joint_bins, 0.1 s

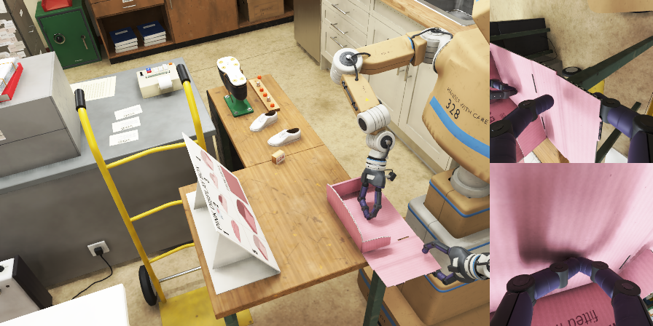R joints 91 12 -114 108 -39 -30 81, 397 3 14, 36 43 -83, -15 90 40, 0, tips 0 2 142, 0 10 147. L joints 64 71 -92 118 -32 8 41, 326 215 13, 16 -70 -70, 2 71 -71, 38, tips 0 28 146, 0 -27 146. Torso joints 455. Base. Camera 930 716 1026, -17 -73 -67, -94 31 -10

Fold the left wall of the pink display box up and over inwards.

128 128 128 128 128 128 128 0 128 128 128 128 128 128 133 129 132 132 122 129 135 77 128 128 128 128 128 128 128 128 128 128
